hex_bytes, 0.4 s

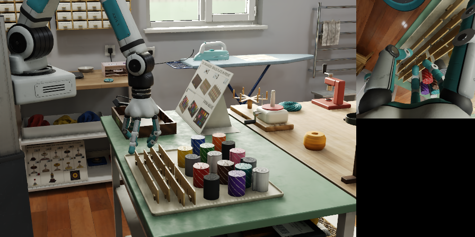R -116 457 1284, 0 100 0, 99 0 11, 33, tips 0 -24 147, 113 -37 129, 15 20 146, -15 20 146, -113 -37 129. Base. Camera 1396, 0 28 96, 100 1 0

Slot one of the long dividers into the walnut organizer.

81882A88E80C803601CAD800800800800800800800800800800800800800800800800800800
